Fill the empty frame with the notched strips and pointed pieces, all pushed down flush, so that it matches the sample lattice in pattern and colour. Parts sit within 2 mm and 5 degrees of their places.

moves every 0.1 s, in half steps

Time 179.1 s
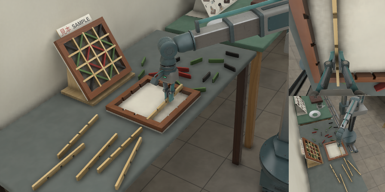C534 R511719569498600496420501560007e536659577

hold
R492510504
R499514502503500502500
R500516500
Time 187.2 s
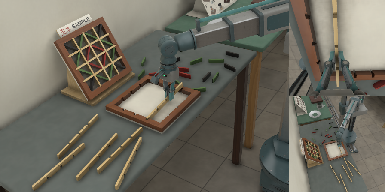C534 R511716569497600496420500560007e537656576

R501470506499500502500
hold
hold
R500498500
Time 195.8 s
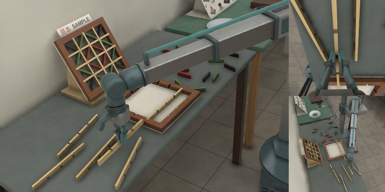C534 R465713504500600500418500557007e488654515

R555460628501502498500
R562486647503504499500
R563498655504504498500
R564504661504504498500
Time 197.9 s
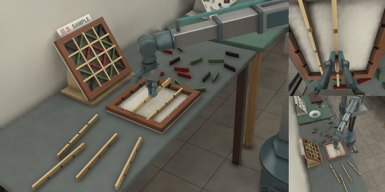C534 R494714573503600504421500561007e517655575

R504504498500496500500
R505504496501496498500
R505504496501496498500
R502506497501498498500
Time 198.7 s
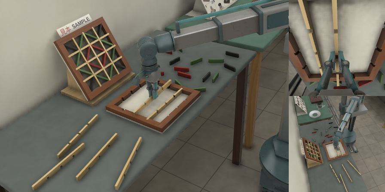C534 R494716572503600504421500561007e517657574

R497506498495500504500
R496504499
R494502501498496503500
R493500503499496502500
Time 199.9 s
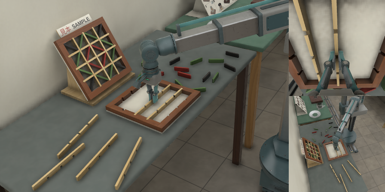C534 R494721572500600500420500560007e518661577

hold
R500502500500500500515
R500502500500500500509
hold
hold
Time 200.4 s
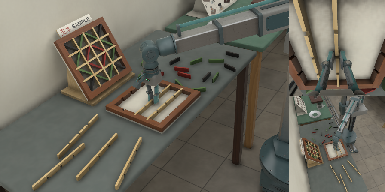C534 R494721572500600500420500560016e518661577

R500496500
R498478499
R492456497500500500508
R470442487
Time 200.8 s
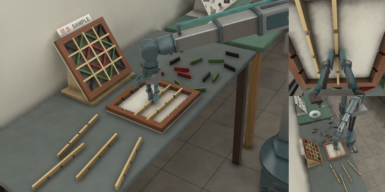C534 R493719572500600500420500560016e518659577

R443440473500498500500
R405454452500494500500
R373470437500492500500
R356484428500490500500
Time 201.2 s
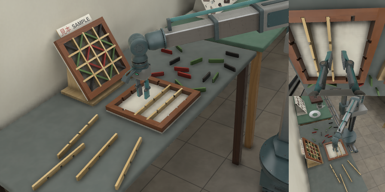C534 R481710566500600500419500558024e506651571

R351492424500488500500
R351498424500486500500
R351500424500486500500
R354504426500488500500
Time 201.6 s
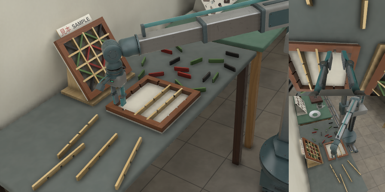C534 R457709554500600500415500553024e481651560

R361508427499488502500
R372514432499490502500
R387520439499492502500
R411526453500494500500
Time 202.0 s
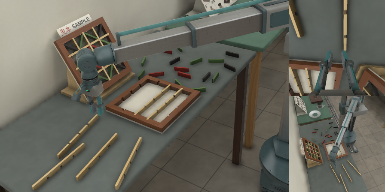C534 R435711543500600500412500547024e459653549

R435528467
R464522482
hold
hold
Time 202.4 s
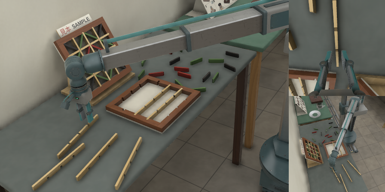C534 R427715539501600500411501546024e451656545

hold
hold
R501516498
R502530497
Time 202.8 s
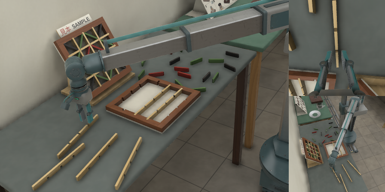C534 R427716539500600500411500546024e451656545

R502542497
R501542498
R502530501
hold
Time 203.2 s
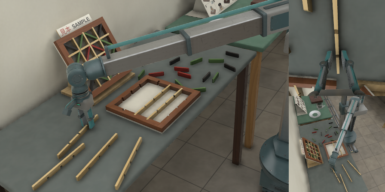C534 R427722538500600500411500546024e451662545

hold
R500502500499500502476
hold
hold
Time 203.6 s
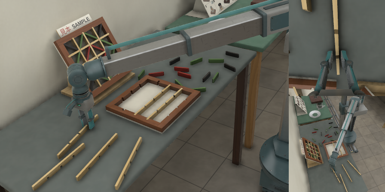C534 R427723538500600500411500546017e451663545

hold
hold
hold
hold
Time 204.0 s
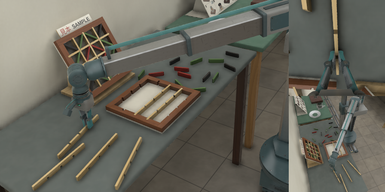C534 R427723538500600500411500546007e451663545

hold
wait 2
R500476500
R502452504
R518428517
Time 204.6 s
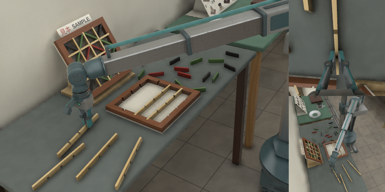C534 R427720538500600500411500546007e452661545

R538420533501502498500
R569436562501504498500
R596460586501508498500
R612482601501510498500
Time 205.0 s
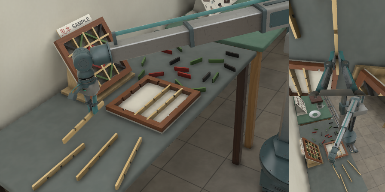C534 R436709546500600500412500548007e460651552

R617492605503510499500
R617498605504510498500
R619502606504512498500
R618502608502512497500
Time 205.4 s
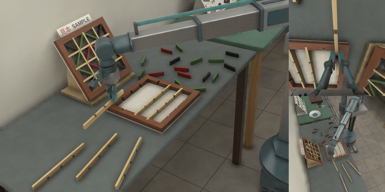C534 R455708563501600501415500553007e479650567

R619500606502512497500
R618498603504510498500
R619498599504510498500
R611500593503508499500
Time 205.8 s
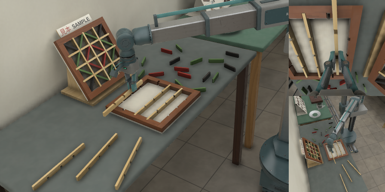C534 R475708580502600503419500558007e498650582

R599506582501508498500
R577516568
R555522547
R532518527
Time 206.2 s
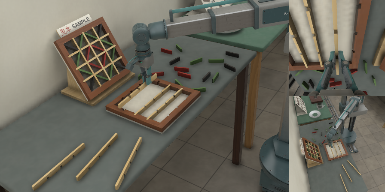C534 R489710592502600503421500561007e512651592

R515510513
hold
hold
hold
R499508502
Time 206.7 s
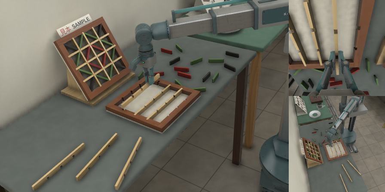C534 R491711594503600503421500561007e514652594

R499514504499502502500
R499516504
R502512501499500502500
R501508498500498500500
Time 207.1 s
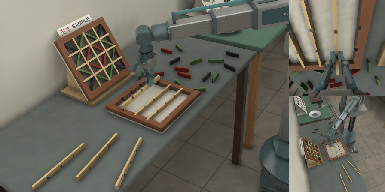C534 R491713594502600503421500561007e514654594

R501504498500496500500
R501504498500496500500
R501504498501496498500
R501506498
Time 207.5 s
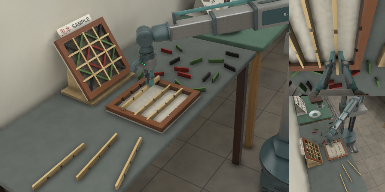C534 R491714594502600502420500560007e515655594

R501510498501500498500
R498512496500502500500
R496512492
R495512494496502502500
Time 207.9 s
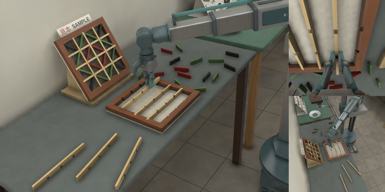C534 R490716594502600503420500561007e514656594

R495510497
R493508500496500502500
R492508502496498502500
R491508503498496503500
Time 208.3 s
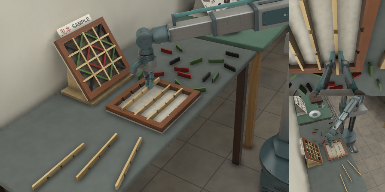C534 R490716594502600502420501561007e514657594

R489508505
R493508503498498503500
R496512502499500504500
R496524502498500503500
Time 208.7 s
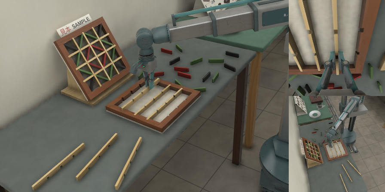C534 R490717594501600500420501560007e514658595

R496532502498500503500
R496528502
hold
hold
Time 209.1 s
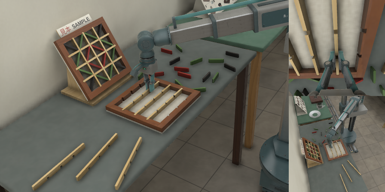C534 R490721594500600499420501560007e515661596

hold
R496506502499500502514
R496506502499500502509
hold
hold
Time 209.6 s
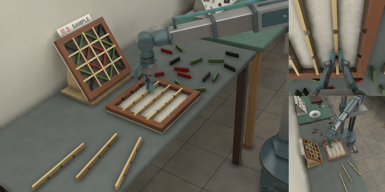C534 R490721594500600499420501560012e515661596

hold
hold
R501496503
R501476503
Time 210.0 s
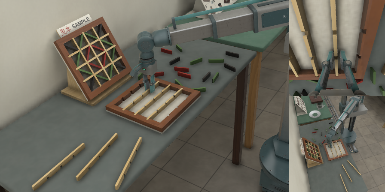C534 R490721594500600499420501560016e515661596

R499454497499500502508
R488438472
R471438439500498500500
R454456401
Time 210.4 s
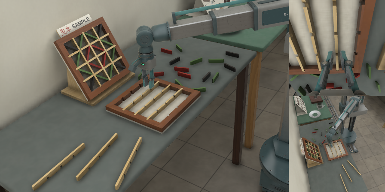C534 R488713591499600498420500560024e514654594

R442474373501496498500
R437488355500494500500
R435492344500492500500
R433496340500492500500
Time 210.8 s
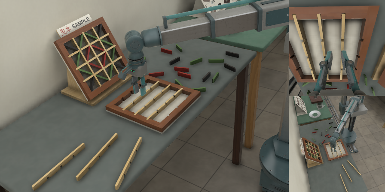C534 R479710569500600499418500558024e503651574

R431498336500492500500
R428500339500492500500
R427500341500490500500
R429500345500492500500
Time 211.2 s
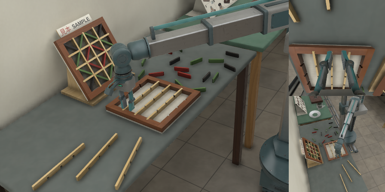C534 R467709543500600500416500554024e491651550

R432500349500492500500
R436506359500494500500
R442514373500494500500
R455522399
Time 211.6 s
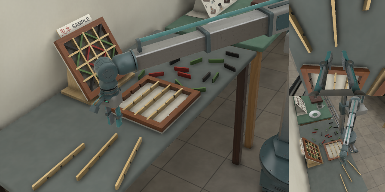C534 R456710520500600500414500550024e479652529

R468524427
R482520459
R492510480
hold
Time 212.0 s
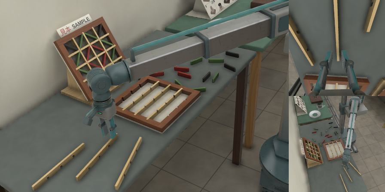C534 R452713510500600500413500549024e475655520

hold
hold
R484506477
R470512455
R458528437500498500500
